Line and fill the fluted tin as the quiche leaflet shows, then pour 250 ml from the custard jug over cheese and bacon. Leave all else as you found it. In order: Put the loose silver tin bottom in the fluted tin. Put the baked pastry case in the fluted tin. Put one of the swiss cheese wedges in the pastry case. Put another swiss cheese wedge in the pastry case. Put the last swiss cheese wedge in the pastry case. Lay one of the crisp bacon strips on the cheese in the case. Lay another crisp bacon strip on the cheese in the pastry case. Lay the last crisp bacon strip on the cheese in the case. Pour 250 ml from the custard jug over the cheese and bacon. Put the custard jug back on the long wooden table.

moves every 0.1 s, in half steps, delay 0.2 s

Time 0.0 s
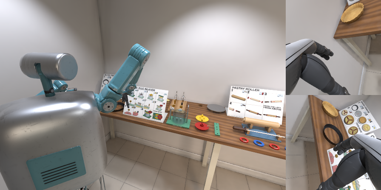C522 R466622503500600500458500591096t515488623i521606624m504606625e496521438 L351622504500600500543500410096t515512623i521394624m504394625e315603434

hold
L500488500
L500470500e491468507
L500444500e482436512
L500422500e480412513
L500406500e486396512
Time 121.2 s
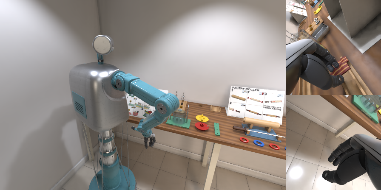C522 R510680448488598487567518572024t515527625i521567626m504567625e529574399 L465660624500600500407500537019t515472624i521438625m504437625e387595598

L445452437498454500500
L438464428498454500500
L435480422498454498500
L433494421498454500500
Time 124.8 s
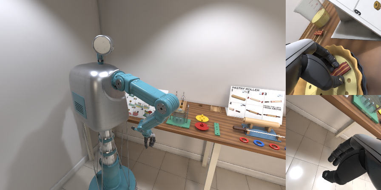C522 R510680448488598487567518572024t515527625i521567626m504567625e529574399 L431672586500600500418500442020t516473624i521437625m504437625e345593586

Lt500502500i500497500m500497500
Lt500505500i500493500m500494500
Lt500503500
Li500496500m500496500
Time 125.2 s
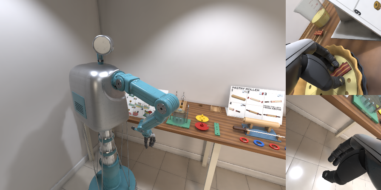C522 R510680448488598487567518572024t515527625i521567626m504567625e529574399 L431672586500600500418500442026t516475624i521434625m504434625e345593586

hold
L500492500
L500478500
L500460500
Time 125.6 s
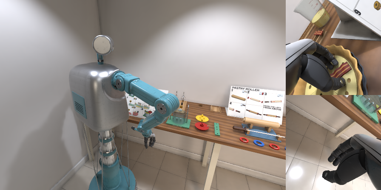C522 R510680448488598487567518572024t515527625i521567626m504567625e529574399 L431672586500600500418500442033t516478624i521429625m504430625e345593586

L500444498
L500444500
L500458500
L500478500
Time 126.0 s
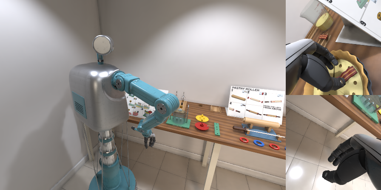C522 R510680448488598487567517572024t515527625i521567626m504567625e529574399 L431662586500600500418500442033t516478624i521429625m504429625e344589587

L500492500
L500498500
hold
hold
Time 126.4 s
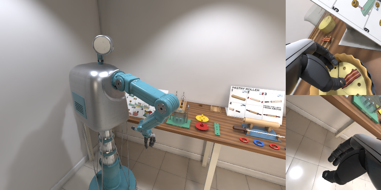C522 R510680448488598487567518572024t515527625i521567626m504567625e529574399 L431658586500600500418500442033t516478624i521429625m504429625e343586588

L512500518505504507500
L525502538510510516500e534516517
L542504559510520526500
L556502575509530534500
L569502579501540533500
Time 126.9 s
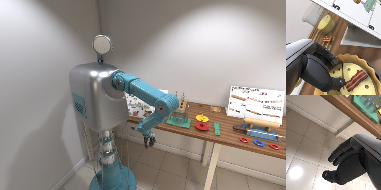C522 R510680448488598487567517572024t515527625i521567626m504567625e529574399 L433658590495600503416497445033t516478624i521429625m504429625e346588589

L578500576494546525500
L581500567488550514500
L583500555483552504500
L580500544483552491500
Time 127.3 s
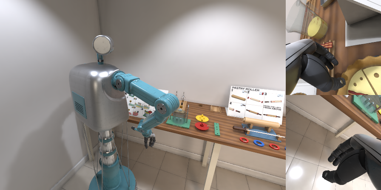C522 R510680448488598487567518572024t515527625i521567626m504567625e529574399 L448659608473596509406476474033t516478624i521429625m504429625e365592596

L578500536483552481500
L573500529483550475500
L567500524488544472500
L552502516492532475500
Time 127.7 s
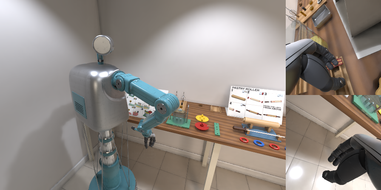C522 R510680448488598487567518572024t515527625i521567626m504567625e529574399 L466659617483598504403483514033t516478624i521429625m504429625e382594599

L533502509495522481500
L516502504
hold
hold
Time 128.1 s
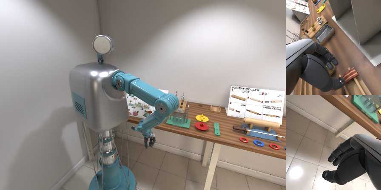C522 R510680448488598487567518572024t515527625i521567626m504567625e529574399 L476659620499600500406499535033t516478624i521429625m504429625e394596597

hold
L500516500500504500500
L502534500500506500500
L502548500500508500500
L502550500500508500500
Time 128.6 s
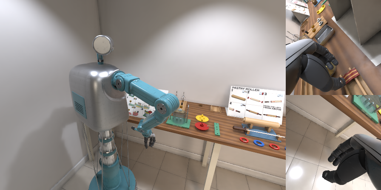C522 R510680448488598487567517572024t515527625i521567626m504567625e529574399 L477660620500600500407500537033t516478624i521429625m504429625e396597597

L502540500
L500528500
L500514500
hold
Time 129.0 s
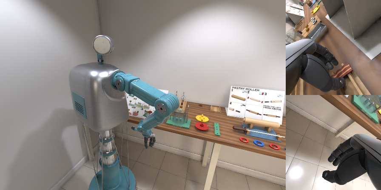C522 R510680448488598487567518572024t515527625i521567626m504567625e529574399 L477670620500600500409500541033t516478624i521429625m504429625e402600594

L500500500
hold
Lt500496500i500503500m500503500
Lt500494500i500505500m500505500
Li500505500
Lt499495500i500505500m500505500
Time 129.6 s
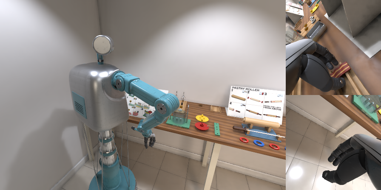C522 R510680448488598487567518572024t515527625i521567626m504567625e529574399 L477672620500600500409500541033t516478624i521429625m504429625e403601593

Lt499496500i500505500m500505500
Lt500501500i500502500m500502500
Lt501496499i500502499m500500499
Lt501491497i499504498m500501499
